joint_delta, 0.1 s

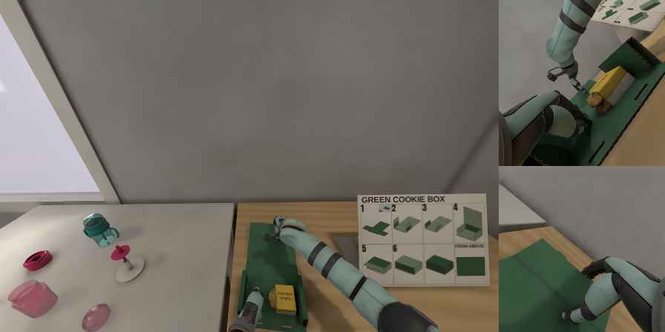R joints 56 16 -43 63 28 -59 70, 656 -34 790, 19 15 -97, 98 4 20, 59, tips 12 5 105, 18 77 105, 4 75 105. L joints 22 26 -63 114 -18 -77 94, 406 20 771, 50 -11 -86, -84 18 -51, 0, tips 11 -42 102, 18 -40 105, 3 -42 104. Torso joints 231. Base. Camera 158 11 1382, 87 11 -48, 12 -99 -2

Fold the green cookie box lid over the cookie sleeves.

R466506495543406525542498t501498500i500493500m500498499 L503500499486501508503501t502502501i499504498m500500501
